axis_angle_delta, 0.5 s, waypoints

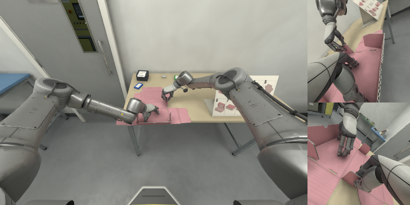R 749 -108 52, 4 0 -100, 0 100 0, 0, tips 17 43 134, 25 56 136, 7 58 135, -12 56 131. L 598 15 17, 2 -1 -100, -70 71 -2, 103, tips 9 6 133, 25 -113 135, 7 -113 135, -11 -113 132. Base. Head 0 45. Camera 137 0 637, 71 0 -71, 0 -100 0

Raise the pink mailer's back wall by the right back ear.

right position: -2.7 0.0 1.4; rotation: 0.05 -1.00 -0.01 3.8; thumb: 0.2 2.0 -0.7; index: -0.3 -1.2 -0.5; middle: 0.0 -0.3 -0.2; ring: 0.1 -0.3 -0.1
left position: -0.1 0.1 -0.7; rotation: 0.49 0.87 -0.01 1.2; gripper: 10.2; thumb: 0.1 -0.1 0.0; index: 0.0 -0.1 0.0; middle: 0.0 -0.1 0.1; ring: 0.0 0.0 0.0
base: 0.0 0.0 0.0
